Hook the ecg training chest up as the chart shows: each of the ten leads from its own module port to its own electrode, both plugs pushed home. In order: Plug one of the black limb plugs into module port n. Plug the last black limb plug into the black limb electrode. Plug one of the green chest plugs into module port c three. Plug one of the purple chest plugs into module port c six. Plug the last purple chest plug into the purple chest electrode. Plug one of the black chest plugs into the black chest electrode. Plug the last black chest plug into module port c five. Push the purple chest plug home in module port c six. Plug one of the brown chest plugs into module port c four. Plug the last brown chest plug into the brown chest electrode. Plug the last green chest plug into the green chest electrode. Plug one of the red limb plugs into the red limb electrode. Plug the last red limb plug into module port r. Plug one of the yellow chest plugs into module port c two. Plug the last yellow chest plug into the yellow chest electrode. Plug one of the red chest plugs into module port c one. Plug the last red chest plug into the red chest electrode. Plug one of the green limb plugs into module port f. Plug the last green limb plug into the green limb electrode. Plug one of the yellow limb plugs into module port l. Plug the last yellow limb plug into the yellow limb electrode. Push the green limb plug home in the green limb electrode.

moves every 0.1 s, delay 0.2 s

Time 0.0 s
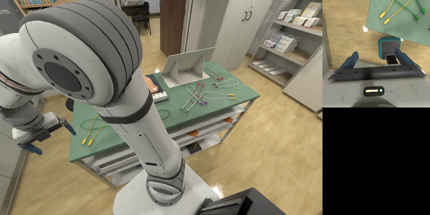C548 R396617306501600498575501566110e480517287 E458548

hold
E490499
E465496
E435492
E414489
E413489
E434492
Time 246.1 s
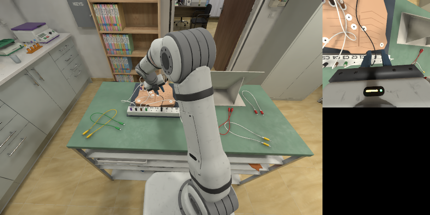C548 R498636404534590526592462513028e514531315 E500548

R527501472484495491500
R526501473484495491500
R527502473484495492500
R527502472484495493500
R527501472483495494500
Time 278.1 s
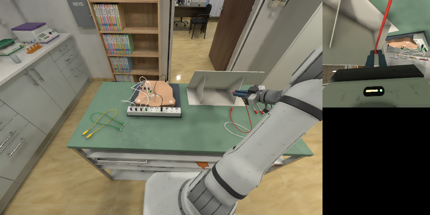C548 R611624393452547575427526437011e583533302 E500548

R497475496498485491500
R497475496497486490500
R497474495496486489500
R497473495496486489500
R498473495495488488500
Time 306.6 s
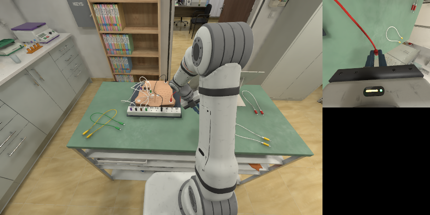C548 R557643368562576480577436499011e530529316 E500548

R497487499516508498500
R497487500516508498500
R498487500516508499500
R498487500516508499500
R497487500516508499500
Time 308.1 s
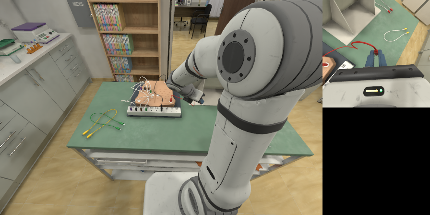C548 R553620371563575522556476420011e532517287 E500548

R485499507515500505500
R479510512510494504500
R475520516505488502500
R473525517501486501500
R472526517500485501500
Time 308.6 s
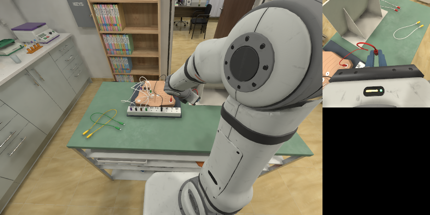C548 R547619374558572538555500417011e532516282 E500548

R473527517500485501500
R474529516500486500500
R477532514500489500500
R481534512500492500500
R487532509
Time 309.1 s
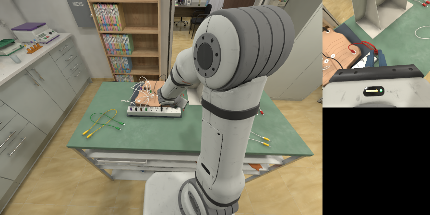C548 R532634383545572552575501434011e526519295 E500548

R492528507500498501500
R496520505
R498513502
R499507500
R500503500
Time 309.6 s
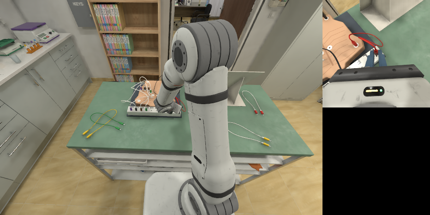C548 R525650388541573555580501440011e519527309 E500548

hold
hold
hold
R500501500
R500503501
R500504501
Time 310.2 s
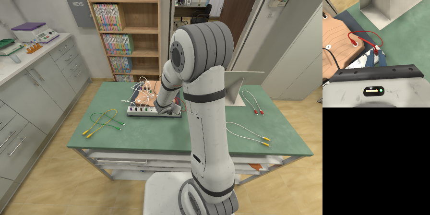C548 R525651388540573555580501440011e519528311 E500548

R500504500
R501504499
R501504499
R500504500
R500504500
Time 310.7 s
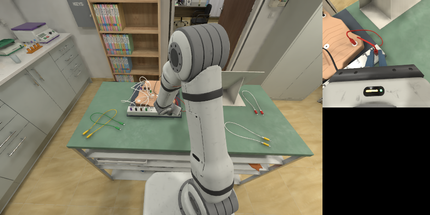C548 R525654388540573555580501440011e518529313 E500548

R500504500
R501504501
hold
hold
hold
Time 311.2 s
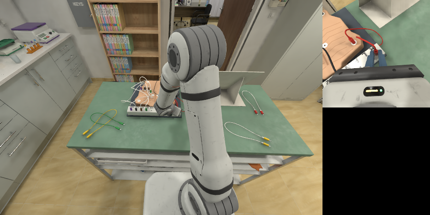C548 R525655388540573555580501440011e517530314 E500548

hold
hold
hold
hold
hold
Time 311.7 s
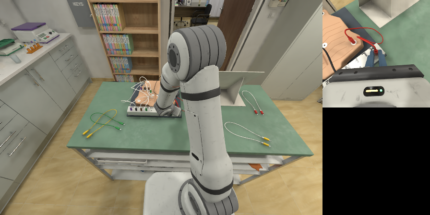C548 R525655388540573555580501440011e518530314 E500548

hold
R501503501
R501505501
R501506501
R501506501
R501508501
R501509501
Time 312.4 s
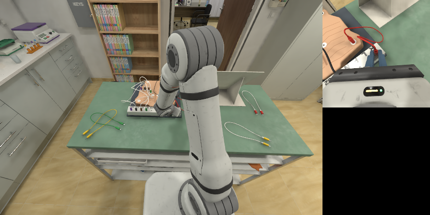C548 R525656388541572556580502440011e517530315 E500548

R502509501
R502510501
hold
R502511501
hold
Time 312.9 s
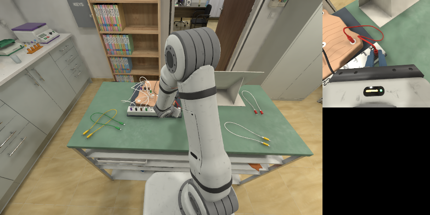C548 R525657389541571557580502440011e516531317 E500548

hold
hold
hold
R501507500
R501504500
R502501500
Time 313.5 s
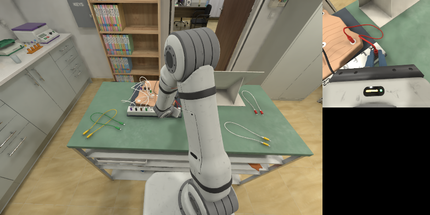C548 R525657389541571557580502440011e516532317 E500548

R502498500
hold
hold
R502498500501501499517
hold
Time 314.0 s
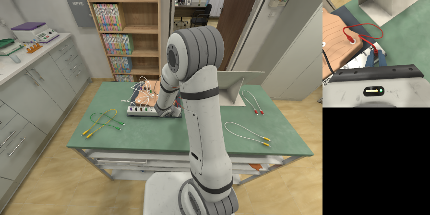C548 R525657388540573555580502440011e517531315 E500548

R501498500
hold
R499499499
R497493495
R494486491
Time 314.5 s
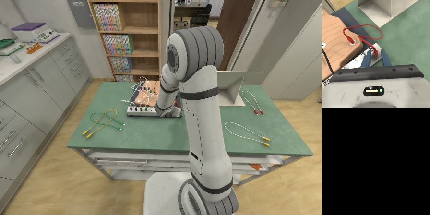C548 R525657388541572556580502440028e517531315 E500548

R491480487
R489478485
R490481487
R492486491
R495493496
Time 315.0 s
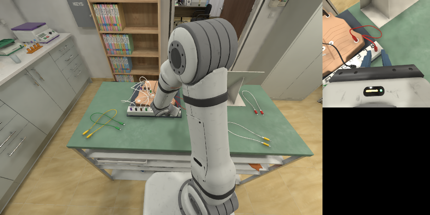C548 R521648382541572556580502440028e518526306 E500548

hold
hold
hold
R500490497
R501482494498499498500
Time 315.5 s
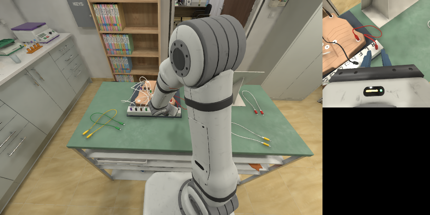C548 R519645380541572556580501440028e518524302 E500548

R514482490495497493500
R528488489492496489500
R536496489490495487500
R538501489489495486500
R537504490488495487500
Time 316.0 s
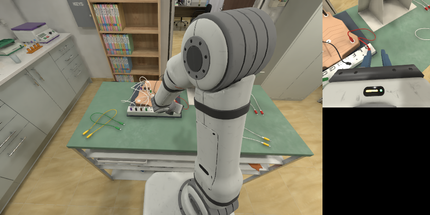C548 R527639376547572551582487444028e522520295 E500548

R535504491488495488500
R535503491487495488500
R536502490487495488500
R535503490487495489500
R535504490486496490500
